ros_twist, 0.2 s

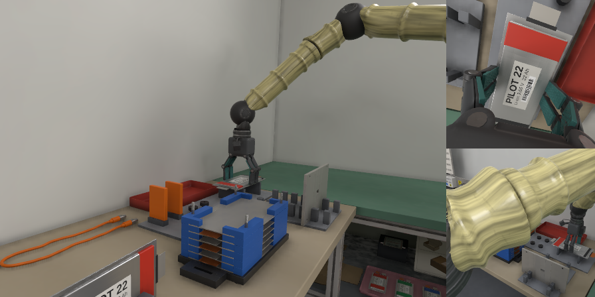R 814 -409 891, -1 0 -100, 95 -30 -1, 90. Base. Camera 596 612 1130, 27 -96 -13, -96 -27 3

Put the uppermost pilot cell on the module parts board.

twist: {linear: {x: -0.002, y: 0.001, z: -0.005}, angular: {x: 0.00, y: 0.00, z: 0.00}}
gripper: {position: 0.106}
cmd_vel: {linear: {x: 0.000, y: 0.000}, angular: {z: 0.00}}
